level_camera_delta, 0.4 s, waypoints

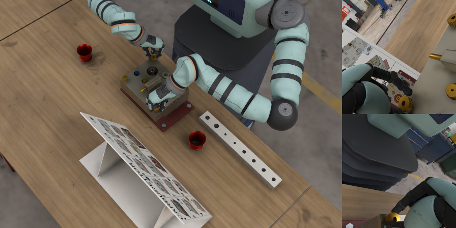R 14 1216 940, 0 100 0, 100 0 5, 5, tips 13 26 104, 14 52 105, 5 37 53. L 28 1220 737, 0 100 0, 91 0 42, 3, tips 0 -29 104, 26 -51 105, 6 -38 58. Base. Camera 2143, 5 86 50, 100 -6 0

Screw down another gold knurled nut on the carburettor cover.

R500501499500500500495t498510497i501492497m500500500 L500501500500500500510t514506500i486494500m500500499 B500500500
